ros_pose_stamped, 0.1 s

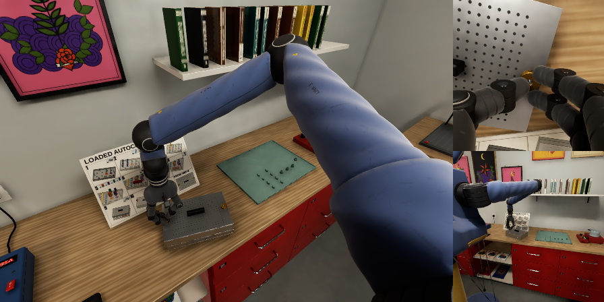R 683 -39 91, 0 4 -100, -3 100 4, 0, tips 0 -10 172, 15 14 177, -15 10 177. Base. Camera 136 -41 757, 74 -34 -59, -42 -91 0
pose: {position: {x: 0.6833, y: -0.0392, z: 0.0911}, orientation: {x: -0.014, y: 1.000, z: 0.019, w: 0.001}}
gripper: {position: 0.0000}
thumb: {thumb_x: 0.0000, thumb_y: -0.0103, thumb_z: 0.1725}
index: {index_x: 0.0152, index_y: 0.0137, index_z: 0.1768}
middle: {middle_x: -0.0152, middle_y: 0.0102, middle_z: 0.1766}
base: {forward: 0.0000, left: 0.0000, turn_left: 0.000}

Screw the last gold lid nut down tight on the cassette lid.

pose: {position: {x: 0.6826, y: -0.0393, z: 0.0878}, orientation: {x: -0.009, y: 1.000, z: 0.020, w: 0.000}}
gripper: {position: 0.0064}
thumb: {thumb_x: 0.0000, thumb_y: -0.0193, thumb_z: 0.1745}
index: {index_x: 0.0152, index_y: 0.0187, index_z: 0.1768}
middle: {middle_x: -0.0152, middle_y: 0.0182, middle_z: 0.1766}
